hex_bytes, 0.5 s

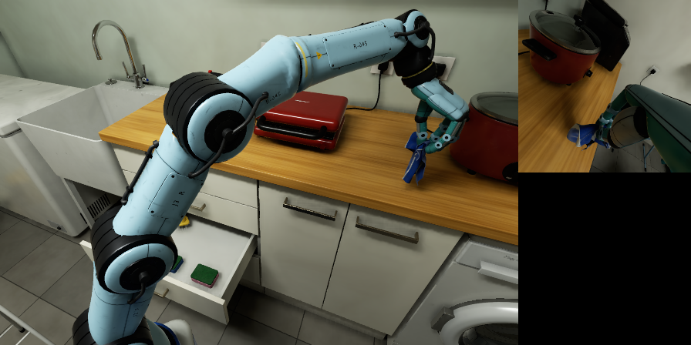R 406 354 562, 0 100 0, 92 0 -39, 0, tips 16 46 149, 26 62 150, 5 63 150, -15 57 144, -33 60 130. Camera 1000, -1 62 79, 100 2 0

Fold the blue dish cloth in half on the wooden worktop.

800800800800800800FFF800800800800800800800800800800800800800800800
